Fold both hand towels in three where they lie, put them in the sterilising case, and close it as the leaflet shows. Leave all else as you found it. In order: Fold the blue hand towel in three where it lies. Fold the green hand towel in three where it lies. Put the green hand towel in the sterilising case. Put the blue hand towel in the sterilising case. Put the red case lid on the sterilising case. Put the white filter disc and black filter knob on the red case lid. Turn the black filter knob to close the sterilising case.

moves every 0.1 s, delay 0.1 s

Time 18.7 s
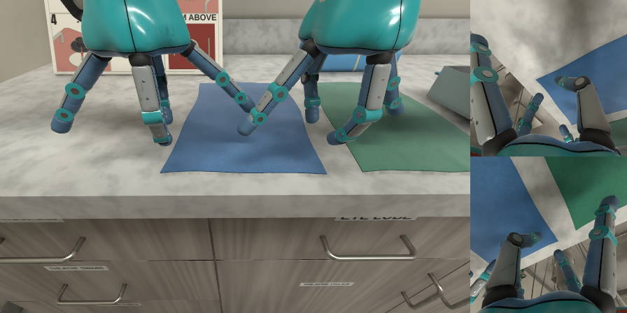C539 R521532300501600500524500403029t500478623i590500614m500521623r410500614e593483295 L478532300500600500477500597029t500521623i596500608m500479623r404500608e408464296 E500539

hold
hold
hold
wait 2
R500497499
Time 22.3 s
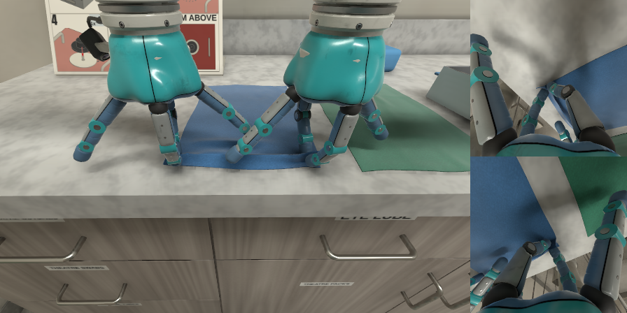C539 R520538300500600501524501403000t500496624i594500611m500509624r407500612e592486294 L479537300499600500477500597000t500505624i594500610m500492624r406500610e409468297 E500539

Rr506500504 Li495500504r505500504
R502499499i495500504r506500504 L500498500i495500504r505500504
R502493500t500511493i495500504r506500504 L501492501i495500504r505500504
R502487503i495500503m500484491r506500504 L502486504i494500504r506500504
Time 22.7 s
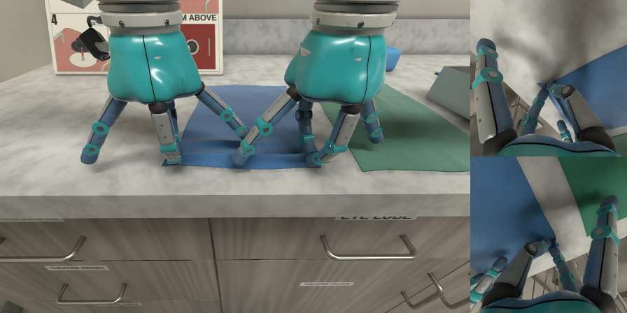C539 R520537300500600500524500403000t500496625i589500615m500509624r413500616e593486294 L479536300499600500477500597000t500505624i589500614m500492624r411500614e409467297 E500539

R501481506i496500503r506500503 L501481506i494500504r506500504
R500480510r506500503 L500481509i495500503r505500503
R499482513i496500502r505500502 L500482513i494500503r506500503
R500486516i499500501r505500503 L500485516i495500503
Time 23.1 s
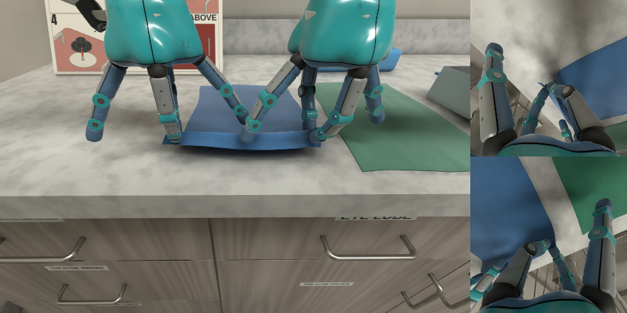C539 R520529306500600500524500403000t500495624i583500619m500509624r421500620e592481295 L479528306499600500477500597000t500505624i582500619m500492624r418500619e409463297 E500539

R500488518 L500488518i495500503r505500502
R499491520i498500501 L500491520i496500502r505500502
R499494521i499500500 L500494521i498500501r504500502
R500499521 L500498521
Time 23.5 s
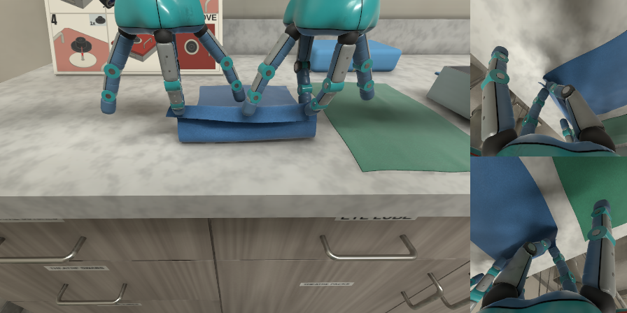C539 R520526314500600500524500403000t500495624i582500619m500509624r424500622e590478296 L479526314499600500477500597000t500505624i578500621m500492624r423500621e410462297 E500539

R500502520i498500501 L500502519i499500500
R500502513i496500502r500500499 L500503513
hold
R500499500 L500499500i499500501
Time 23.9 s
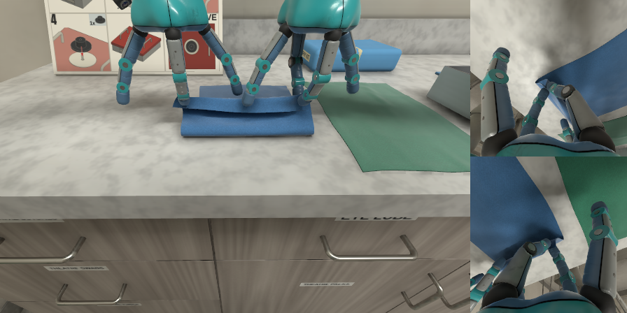C539 R520527320501600500524500403000t500495624i579500620m500509624r425500622e589478297 L479527320499600500477500597000t500505624i576500621m500492624r424500622e412463297 E500539

Ri497500501
hold
Ri497500501r500500501 Li499500500
Li501500499
R500499498 Li501500499
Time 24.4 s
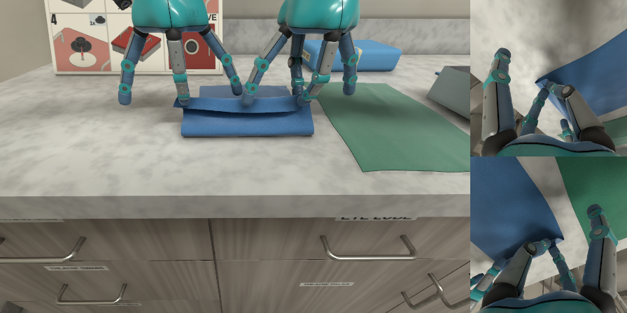C539 R520527320500600500524500403000t500495624i576500622m500509624r424500622e589479297 L479527320499600500477500597000t500505624i576500622m500492624r424500622e412463298 E500539

Li499500500
Li499500500
Rr499500499
hold
R500499501r500500499 L500499501
R501502508r501500500 L501502508
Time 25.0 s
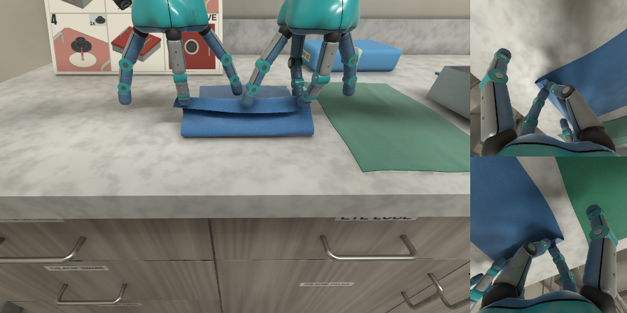C539 R520528320500600500524500403000t500495624i575500622m500509624r424500622e589479297 L479527320499600500477500597000t500505624i575500622m500492624r424500622e412463298 E500539

R502506514 L501506514
R502509516 L501509516
R501510516 L501510516
R500511514 L500511515
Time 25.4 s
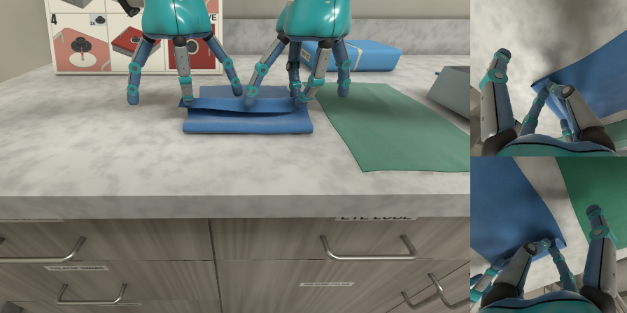C539 R521531326500600500524500403000t500495624i575500622m500509624r425500622e587480297 L479530326499600500477500597000t500505624i575500622m500492624r424500622e415466298 E500539

R500512511 L500511512
R501507506 L500506506
hold
hold
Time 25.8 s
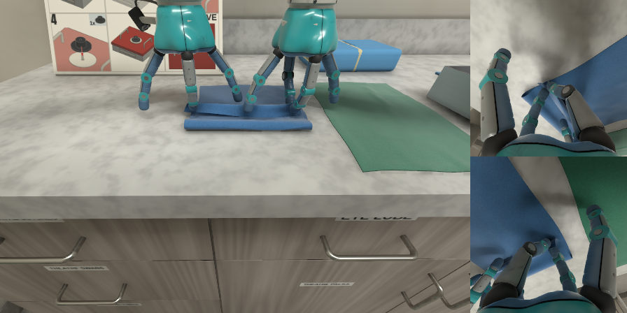C539 R521535330501600500524500403000t500495624i575500622m500509624r425500622e585482297 L479534331499600500477500597000t500505624i575500622m500492624r425500622e416468298 E500539

hold
hold
hold
L500501500
R499499500t500508495i504500498m500488493r496500498 L500502500t500492495i504500498m500512493r496500498
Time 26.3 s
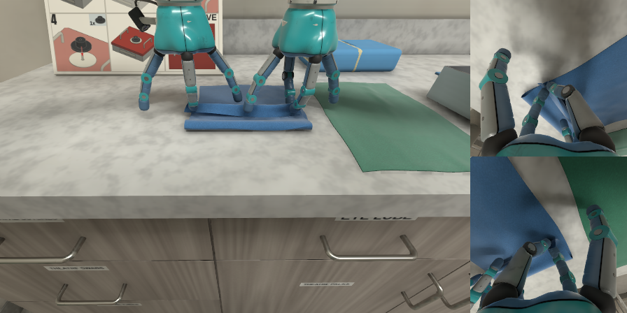C539 R521535330500600500524500403000t500495624i575500622m500509624r425500622e586482297 L479534331499600500477500597000t500505624i575500622m500492624r424500622e416468299 E500539

R500500502t500499498i511500494m500497497r487500493 L500502501t500500497i510500495m500503496r488500494
R500500503t500492499i516500491m500505499r481500488 L500500503t500508499i516500491m500495499r485500491
R500499507t500490499i514500491m500507499r485500490 L500499507t500509499m500493499r487500491
R500498512t500490500i511500492m500508501r489500492 L500499511t500509500i511500492m500492500r493500494
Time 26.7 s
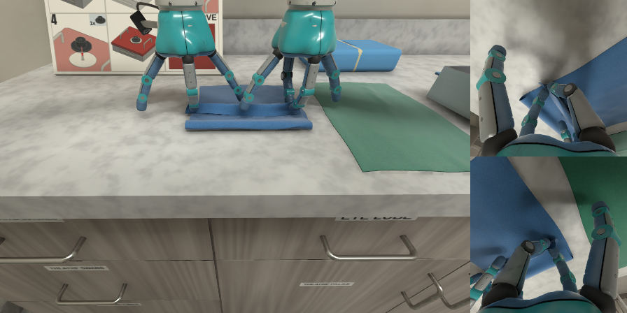C539 R521536332500600500524500403004t500491623i587500616m500509622r412500614e584482297 L479536332499600500477500597004t500509623i586500616m500491622r412500615e417469299 E500539

R500498515t500496500i507500494m500504501 L500498515t500504501i508500494m500495501r495500496
R500498516 L500498516r495500496
R500498516 L500498516
R500497516500500500500 L500497516r496500497
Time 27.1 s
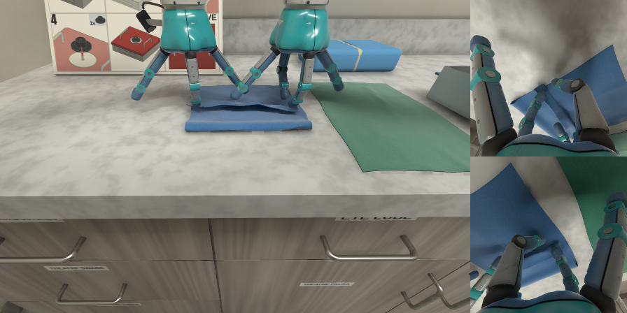C539 R521536340500600500524500403016t500485623i596500609m500515623r403500608e581481298 L479536340499600500477500597017t500515624i596500609m500485623r409500613e421470299 E500539

R499494514 L500494514
R499491512 L500491512r497500497
R500486512 L499486512r497500497
R500484511 L500483511r497500497
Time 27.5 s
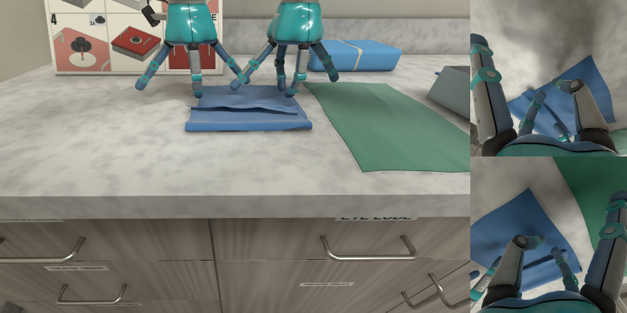C539 R520533345500600500524499403016t500485623i596500608m500515623r404500608e576478299 L479533345499600500477500597017t500515624i596500608m500485623r407500611e425469299 E500539

R500489506 L500488506
hold
hold
hold
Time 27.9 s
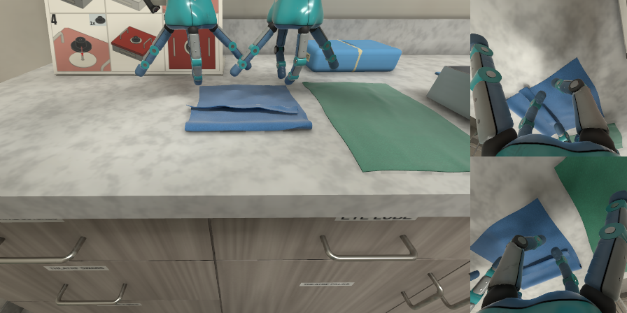C539 R520530348500600500524500403016t500485623i596500608m500515623r404500608e575477300 L479530348499600500477500597017t500515624i596500608m500485623r404500608e426468300 E500539

R488497492505497500500t500492500m500508500 L496497491505497500500t500508500m500493500
R476496484510494499500t500488500m500512500 L492495483510494500500t500512500m500489500
R471495479511493499500 L490494478512493499500t500510499
R474497478510493500500 L491495477510493499500t500506499m500493500
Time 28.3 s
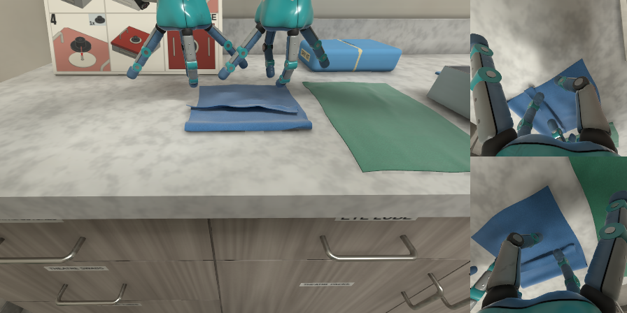C539 R511529342501599513532512406037t500474623i596500608m500525623r404500608e575476300 L476528341499599514469487594036t500525623i596500608m500476623r404500608e416464299 E500539

R485503474506496500500 L495501473506496499500e481491496
R495508471502499500500 L498507470
R500511477 L500511476
R500512487 L501513487
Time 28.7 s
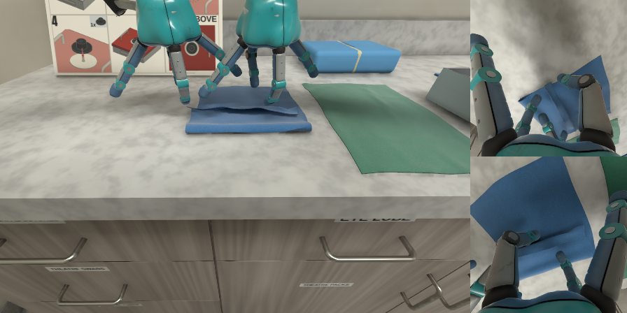C539 R508533332500599517535516408040t500473623i596500608m500527623r404500608e577479299 L475532331499598518467483593040t500527623i596500608m500474623r404500608e410463297 E500539

R500511494 L500511495
R500508497 L500508498
R500503499 L500503499
R500500499 L500500499
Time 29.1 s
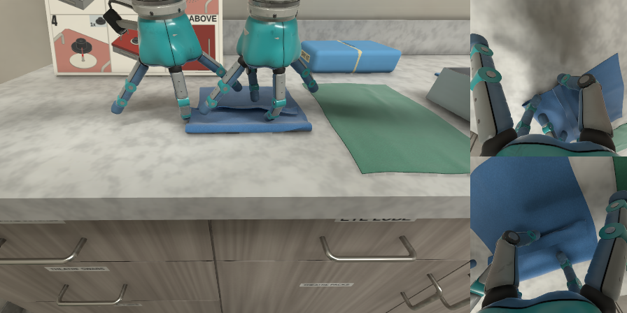C539 R508537331500599517535516407040t500473623i596500608m500527623r404500608e577481299 L475536330499599517467484593040t500527623i596500608m500474623r404500608e410465297 E500539

hold
hold
R499499503 L504500503
R498498507 L507501507
R499498509 L505500509
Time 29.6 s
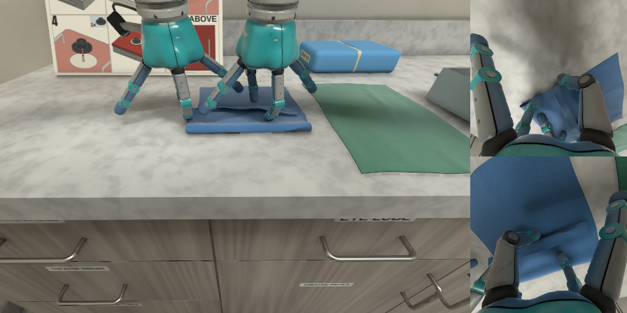C539 R508537332500599517535515407040t500473623i596500608m500527623r404500608e576481299 L476537332499599517467484593040t500527623i596500608m500474623r404500608e412466298 E500539

R500498509 L501498509
R499497509 L500498509
R499497508 L500497508
R500498505 L500498505
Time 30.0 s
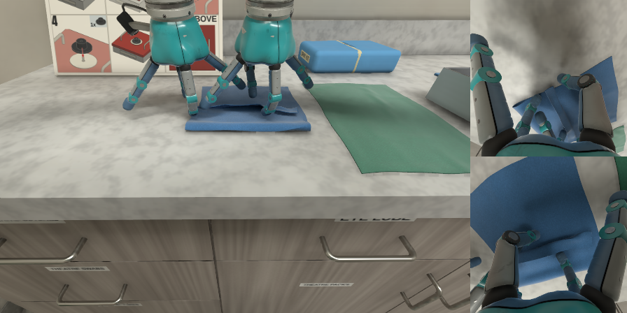C539 R508537337500599517535515407040t500473623i596500608m500527623r404500608e574480299 L477537336499599517467484593040t500527623i596500608m500474623r404500608e413467298 E500539

R500498501
L500498499
hold
L500498499500499500500
hold
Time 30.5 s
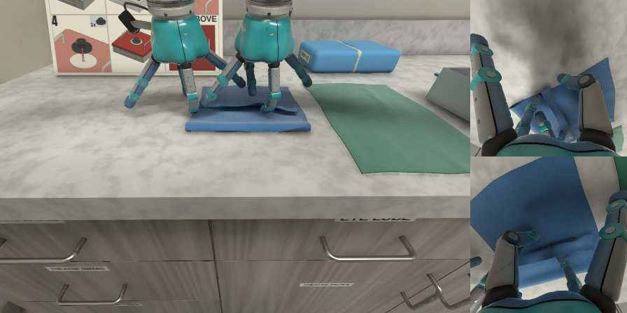C539 R508536337500599517535516407040t500473623i596500608m500527623r404500608e574480299 L477536337499599517467484593040t500527623i596500608m500474623r404500608e414467298 E500539

hold
R503499502 L500498502
R505498505 L500497505
R504497507 L500496506
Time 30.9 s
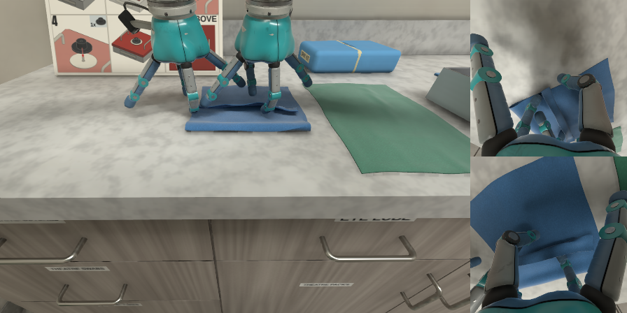C539 R508537338500599517535516407040t500473623i596500608m500527623r404500608e575480299 L477536338499599517466484593040t500527623i596500608m500474623r404500608e414467298 E500539

R501496507 L500496507
R499496507 L500496507
R500496508 L500496508
R500497509 L500497509
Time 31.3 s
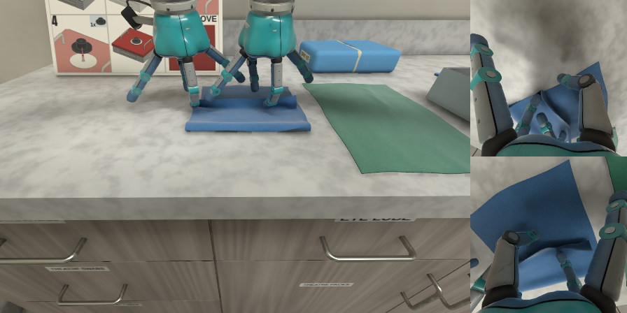C539 R509535342500599516535515407040t500473623i596500608m500527623r404500608e573479299 L477535342499599517466484593040t500527623i596500608m500474623r404500608e416467298 E500539

R500498510 L500498510
R500499511 L499499512
R501500511 L499500512
R501500507 L500500507
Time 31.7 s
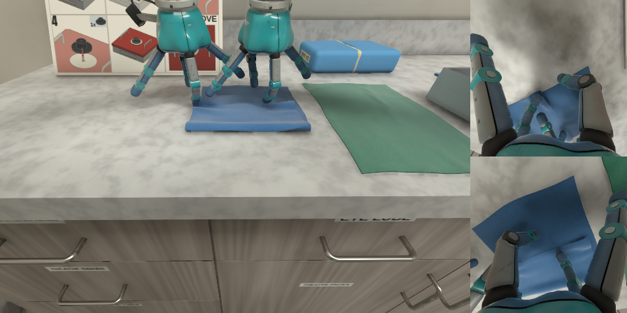C539 R509536347500599516535515407040t500473623i596500608m500527623r404500608e570479300 L476535346499599517466484593040t500527623i596500608m500474623r404500608e418468299 E500539

hold
hold
hold
R510492509495503500500t500505500m500494500 L504492509495503501500t500496500m500505500
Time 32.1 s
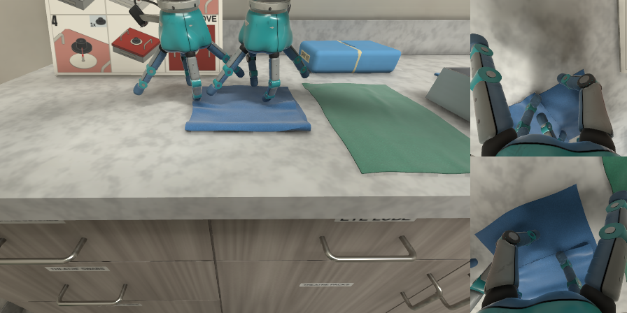C539 R509536348500599517535515407040t500473623i596500608m500527623r404500608e570479300 L476535347499599517466484593040t500527623i596500608m500474623r404500608e418468299 E500539

R520487518491506501500 L508487519491507501500
R523492520491506501500t500505500 L510491521491507500500t500496500m500505500
R521499517492505500500t500501500m500498499 L508498518492505500500t500496500m500505500
R518501515493504500500t500505498i498500502m500493497r501500501 L506501516494504500500t500499500m500503499
